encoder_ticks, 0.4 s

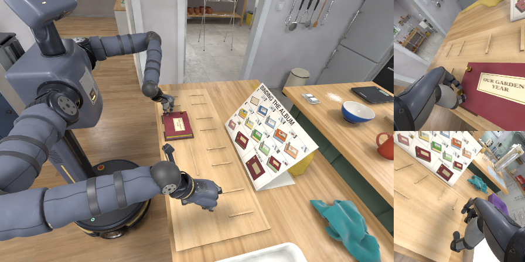R joints 27 99 -30 105 89 -49 13, 478 -499 159, 0 0 -100, 100 1 0, 32, tips 16 15 108, 15 80 109, 6 44 75, -10 40 66, -21 39 60. L joints 94 16 -110 117 64 -102 147, 441 72 53, 0 0 -100, -71 -71 0, 4, tips 16 -33 124, 16 -60 126, 6 -44 68, -10 -42 60, -21 -40 55. Torso joints 633. Base. Camera 369 -740 725, 21 68 -71, 97 -22 7
2357,3175,1705,3245,3063,1489,2201,32,16,15,108,15,80,109,6,44,75,-10,40,66,-21,39,60,3120,2236,792,3380,2781,886,3719,4,16,-33,124,16,-60,126,6,-44,68,-10,-42,60,-21,-40,55,633,0,0,2048

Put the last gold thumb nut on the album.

2357,3176,1703,3246,3064,1491,2201,33,16,14,108,15,80,109,6,44,74,-10,40,66,-21,39,60,3123,2237,796,3385,2785,882,3720,0,17,-37,123,16,-56,124,6,-44,68,-10,-42,60,-21,-40,55,633,0,0,2048
